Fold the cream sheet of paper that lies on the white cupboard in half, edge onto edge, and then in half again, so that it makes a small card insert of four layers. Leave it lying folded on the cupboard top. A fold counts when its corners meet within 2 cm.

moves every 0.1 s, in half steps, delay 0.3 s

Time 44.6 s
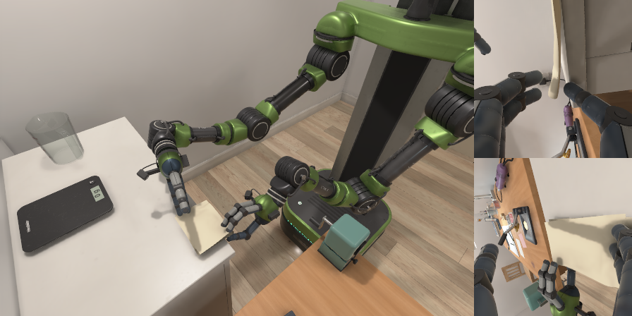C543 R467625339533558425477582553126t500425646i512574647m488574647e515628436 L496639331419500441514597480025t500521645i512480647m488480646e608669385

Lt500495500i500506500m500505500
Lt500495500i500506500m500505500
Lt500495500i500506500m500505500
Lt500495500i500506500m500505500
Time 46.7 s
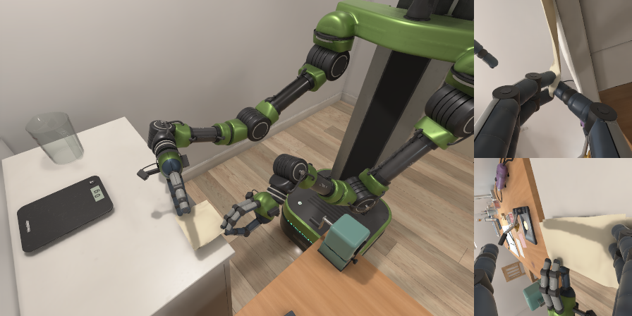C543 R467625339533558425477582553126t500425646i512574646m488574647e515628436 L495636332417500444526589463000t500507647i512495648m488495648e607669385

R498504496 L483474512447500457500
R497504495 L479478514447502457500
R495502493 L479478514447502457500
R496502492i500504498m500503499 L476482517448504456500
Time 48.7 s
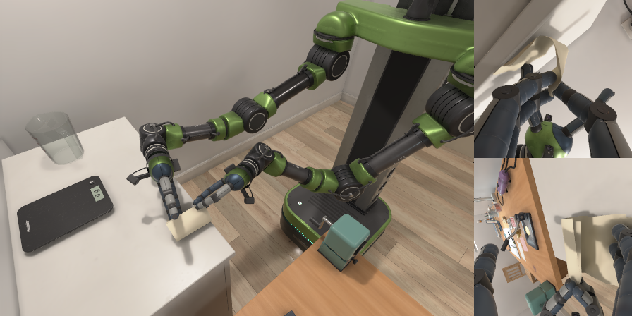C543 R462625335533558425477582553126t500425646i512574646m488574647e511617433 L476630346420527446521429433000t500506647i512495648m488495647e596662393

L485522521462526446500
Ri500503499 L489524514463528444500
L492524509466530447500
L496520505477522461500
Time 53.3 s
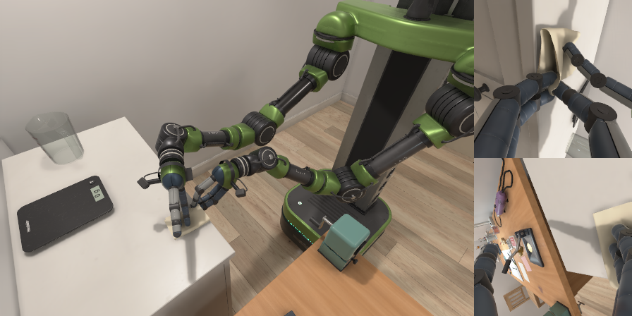C543 R467626327517564425486577563126t500425646i512574647m488574647e519630430 L472639353428549451459413473000t500506647i512496648m488496647e597663392

R503504500 L509490508t500508499i500490499m500490500
L517494514t500504500i500492500m500495500
R498502496 L523496519t500501500m500498500
R492502491m500502499 L528496520i500499500
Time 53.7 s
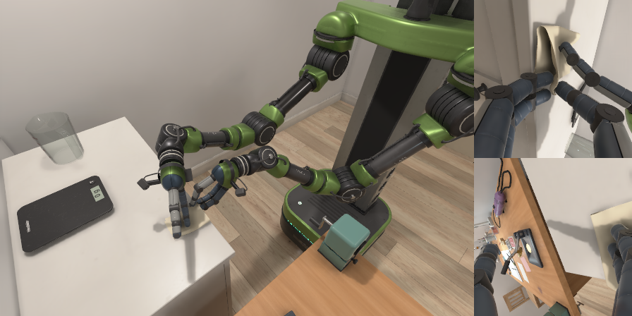C543 R466626327517565426486576563126t500425646i512573647m488573647e519630430 L472638353428550451459413472005t500512646i512490646m488490647e597662391

R487502487i500502499 L528496520m500501500
R486502486m500503499 L526496519t500496498i500503499m500503499
R490502490 L520498514t500499500i500502500m500501500
R495502493i500503499 Lt500498500i500501500m500502500
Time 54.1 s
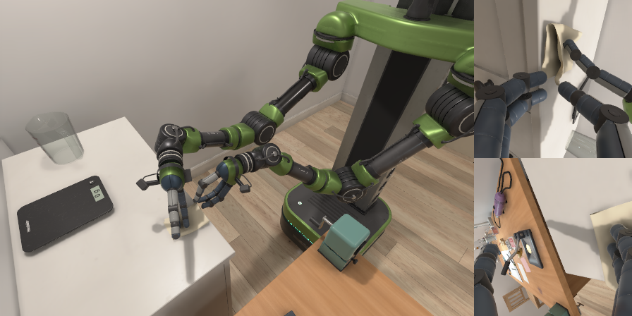C543 R466626326517565426486576563126t500425646i512573647m488572647e519629430 L475637355428550451459413472012t500515645i512485646m488486647e599664393

Rm500503498 Lt500498499i500501499m500502499
Lt500501500i500500501m500499500
Rm500503498 Lt500502501
Rm500504499 Li500500501
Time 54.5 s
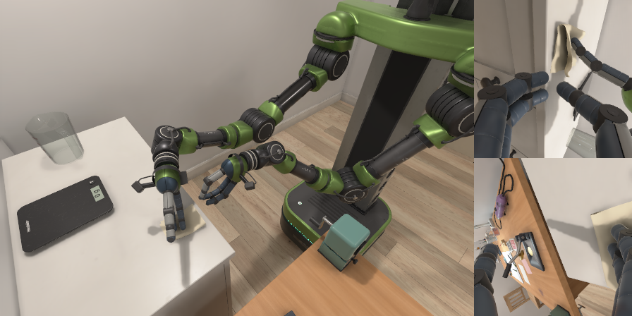C543 R464626324517564425486576563126t500425646i512574647m488573647e518625429 L478637358428550451459413472008t500513645i512487646m488488646e601666394

hold
Ri500503499 L499486489505500494500
L494464469515500481500
L488446452522500469500
L487444443526502462500
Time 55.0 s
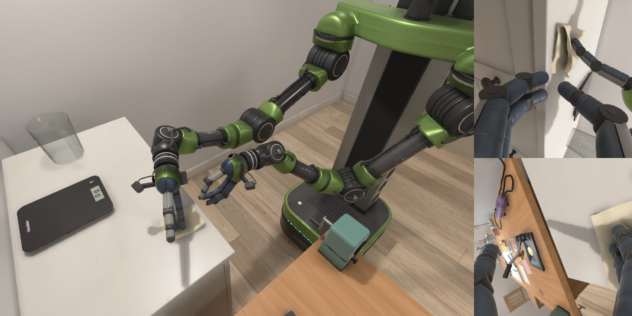C543 R464626324517564425486576563126t500425646i512574647m488574647e518625429 L478637358428550451459413472010t500514646i512487647m488487646e601666394

L487458440528504459500
L488476439530504457500
L488496442528502459500
L489514447525502463500
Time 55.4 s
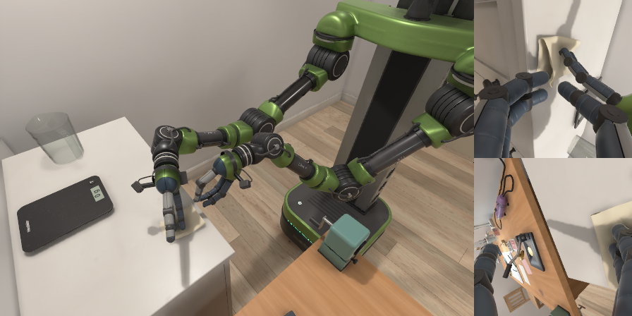C543 R464626324517564425486577563126t500425646i512574647m488574647e518625429 L476630350438566458446425463010t500514646i512487647m488487646e592658390

L492526460519502474500
L493534474
L497536487505500494500
L498532493
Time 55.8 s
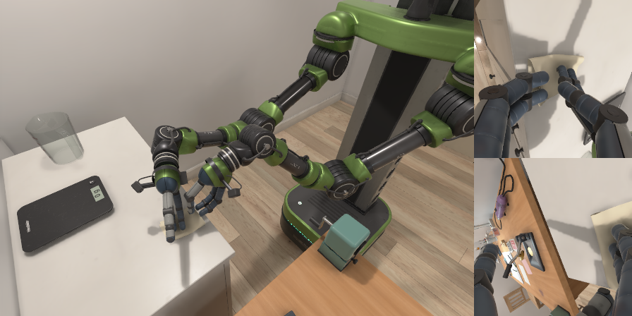C543 R464626324517564425486576563126t500425646i512574647m488574647e518625429 L474631341454584470430445454010t500514646i512487647m488487646e581645382

L500526497
L501524498
R503502500 L503518500
R504500495 L500514500
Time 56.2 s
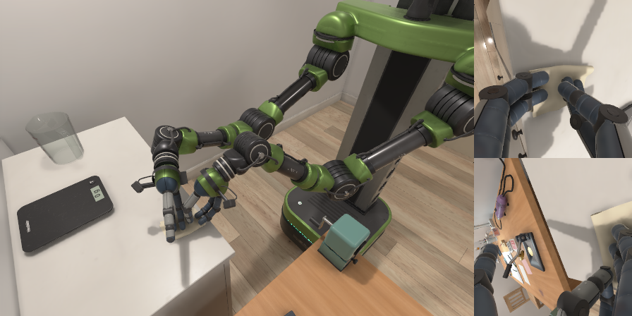C543 R464626324517564425486576563126t500425646i512574647m488574647e518625429 L473636339458587473428450453010t500514646i512487647m488487646e580643379

R503492493m500503498 Lm500499501
R503482493m500503498 Li500498501
R502472491500504500500 L500504500
R499466486504512501500m500499501 Li500497501
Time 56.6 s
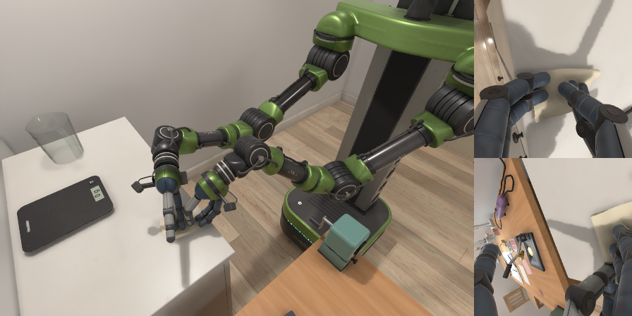C543 R464626324517564425486577563126t500425646i512574647m488574647e518625429 L473638339458587473428450452009t500514646i512489646m488488646e581644379

R495472478509522502500i500499500m500498501 Lm500497502
R491486467514530501500i500498501 Li500496502
R490504468512530502500m500498501 Li500495502m500496502
R492518475509524502500
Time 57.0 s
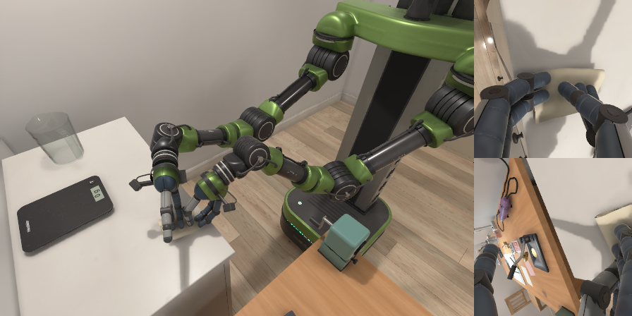C543 R463622322514565426488576564126t500425646i512576646m488576645e518623428 L473639339458587473428450452008t500514646i512489646m488489646e581644379

R496526486504516501500 Li500495502m500495501
R499526494
R501522498 Li500494502m500495501
R503520500
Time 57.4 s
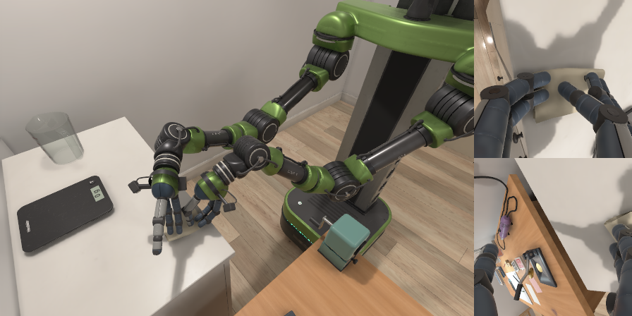C543 R461623317503570429497571570126t500425646i512575647m488574646e520623424 L473639339458586473428450452009t500514646i512489646m488489647e581644379

R503516500 Li500494502m500495502
Li500494502
Lm500494502
Li500493502
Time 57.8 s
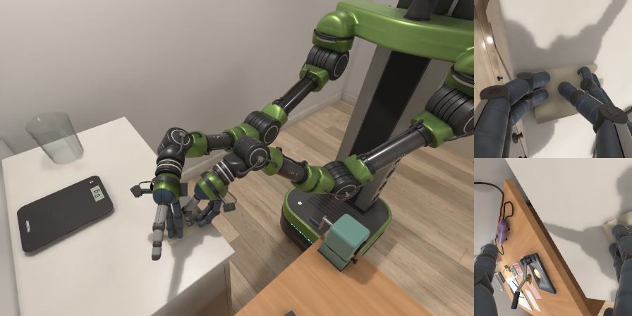C543 R461627317501571429499571570126t500425646i512574647m488574647e521625424 L473638339458586473428450452009t500514646i512488646m488488646e581644379

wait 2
Ri500501499 L502490501
Rm500501499 L502474501
L502460501i500493502m500494501
L504452501t500503500i500492501m500494500
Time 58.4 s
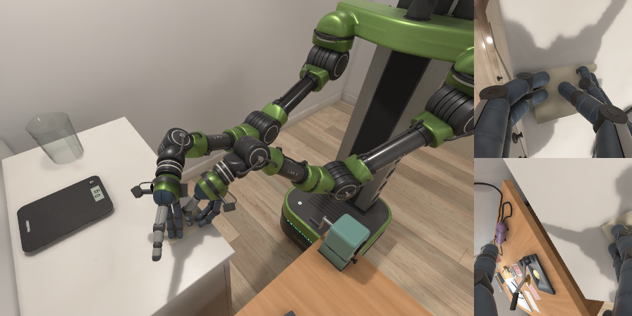C543 R461627317501571430499570571126t500425646i512574647m488573647e522625424 L473638339458586473428450452010t500514646i512488646m488488647e581644379

L520450504496500505500i500499500m500499499
Rm500502500 L542454508494500511500t500504500i500501499
R505500497 L575470515488500518500t500508499i500497498m500496499
R505496494i500502499 L603484519484500526500t500504500i500500499m500499500
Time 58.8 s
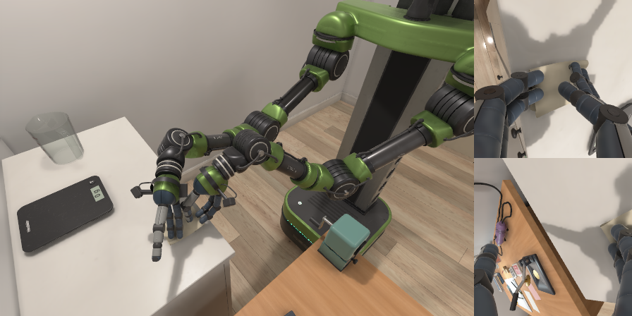C543 R461627317501571430499570571126t500425646i512573647m488573646e522625424 L473633339458587473428450452018t500516646i512480648m488481648e579642379

R505484494 L620496523480500530500t500511500i500491500m500490500
R504472495i500501500m500502499 L628500524479500532500t500503500i500497500m500497500
R503462500i500500501 L630502523478500531500t500511500i500489500m500489500
R503456503499498502500i500499501m500499500 L625500524479500529500t500513500i500486500m500487500
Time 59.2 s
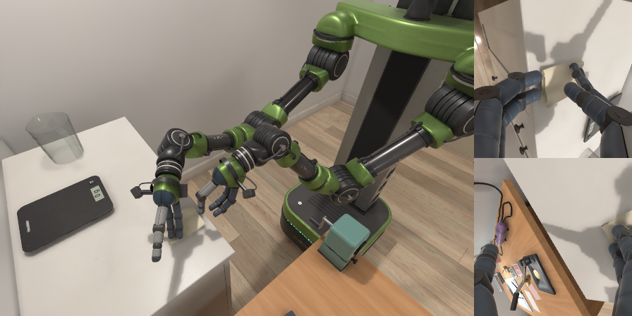C543 R461627317501571430499570571126t500425646i512574646m488574647e522625424 L485628341449579467434439456025t500522645i512479647m488479647e585650381

R507458513502494501500 L591500518485500521500
R514460524502488501500 L551500510
R522472543503478500500 L519500505496500505500
R530484558504470501500
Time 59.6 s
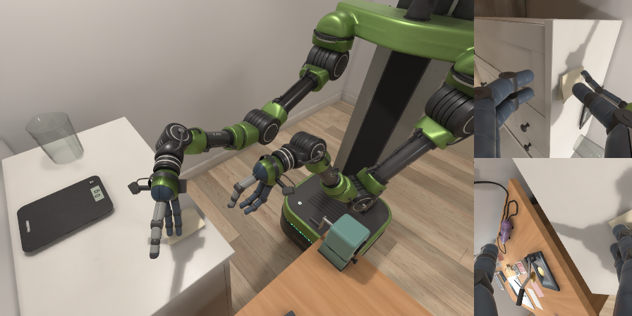C543 R461621316502571429499571571126t500425646i512575647m488575646e521622423 L505628344436565459446424464049t500534646i512467647m488468647e604667385

R534494572504464501500
R539496576504462501500
R541498577504460501500
R539500573506460499500
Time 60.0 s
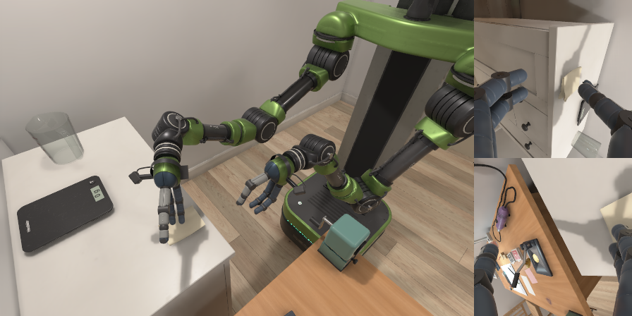C543 R465617323509572431490570571126t500425646i512574647m488574646e519622425 L508628345434562457448421466059t500539646i512462647m488463647e611671387

R530500552504470501500
R516498531
R508498512
hold
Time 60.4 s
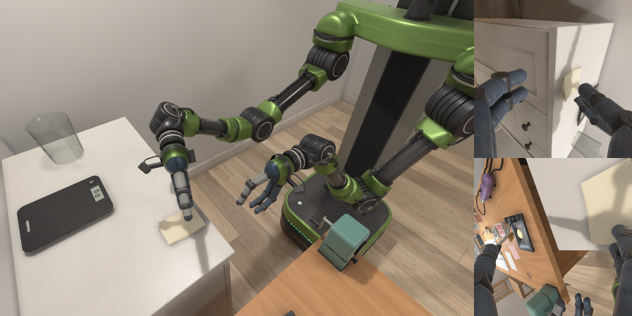C543 R471617335523574436474568569126t500425646i512574647m488574646e517624429 L509628345434562457448421466059t500539646i512462647m488463647e611671387

hold
hold
R500512500500494500500
R498526499500488500500
R496534499500486500500
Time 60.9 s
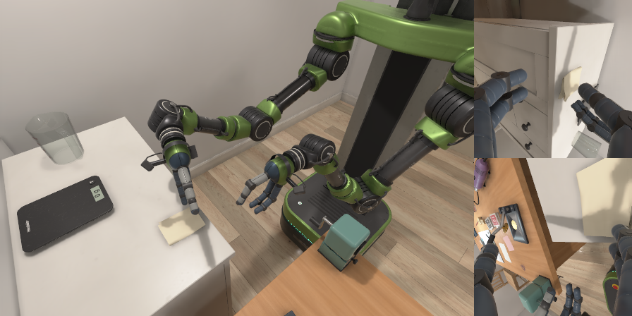C543 R472617337526574438471567568126t500425646i512574647m488574646e516624431 L508628345434562457448421466059t500539646i512462647m488463647e611671387

R496534499500488500500
R497528500
R500524500500496500500
R502520501
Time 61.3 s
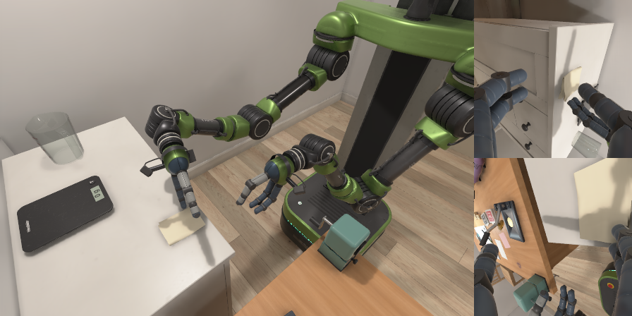C543 R472621337530574440467567566126t500425646i512574647m488574646e515622430 L508628345434562457448421466059t500539646i512462647m488463647e611671387

R502520501
R502520501
R503520500
hold
